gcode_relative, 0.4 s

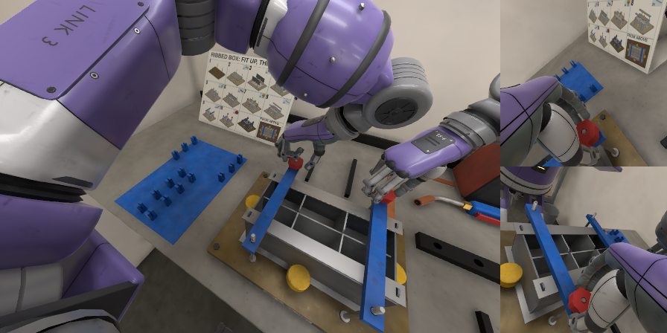R 494 -92 148, -1 1 -100, -64 77 1, 41, tips 15 19 125, 24 75 125, 6 75 125, -10 40 66. L 493 102 147, 0 1 -100, -10 -99 -1, 41, tips 15 -18 124, 23 -75 125, 6 -75 125, -10 -40 66. Base. Camera 171 42 437, 60 36 -71, 52 -85 0

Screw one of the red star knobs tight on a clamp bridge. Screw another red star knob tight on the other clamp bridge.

T1 G91 G1 X0.0 Y0.0 Z0.0 A0.0 B0.0 C0.0 S31.8
T1 M100 (thumb) 0.3 6.1 0.0
T1 M100 (index) 0.0 -5.6 -0.1
T1 M100 (middle) 0.0 -4.8 0.0
T2 G91 G1 X-0.4 Y0.1 Z0.3 A0.0 B-0.2 C0.3 S33.1
T2 M100 (thumb) -0.1 -5.1 0.0
T2 M100 (index) 0.0 5.1 0.0
T2 M100 (middle) 0.0 5.0 0.0
